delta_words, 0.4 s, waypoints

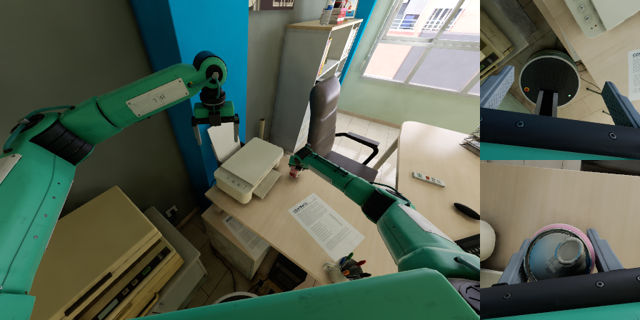R 349 713 680, 17 87 46, 94 0 -35, 65. L -74 320 433, 0 100 0, 99 0 13, 110. Camera 785, 0 69 72, 100 0 0

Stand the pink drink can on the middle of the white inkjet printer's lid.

R left 45 up 149 away 3 ccw 15 close 10 L right 0 tipaway 0
